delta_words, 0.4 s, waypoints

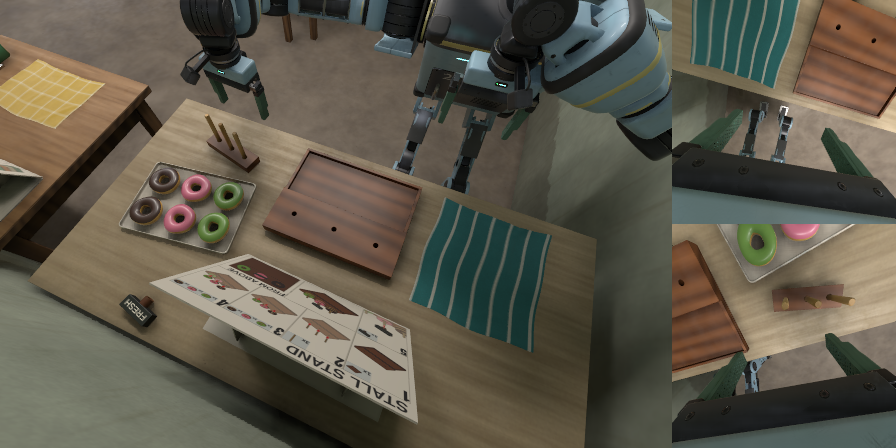R -220 533 562, 2 100 -1, -88 2 47, 110. L 265 435 414, 0 100 0, -94 0 34, 110. Base. Camera 1509, 0 91 42, 100 0 0

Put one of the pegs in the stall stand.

R left 14 up 6 away 7 cw 2 tipleft 1 L right 0
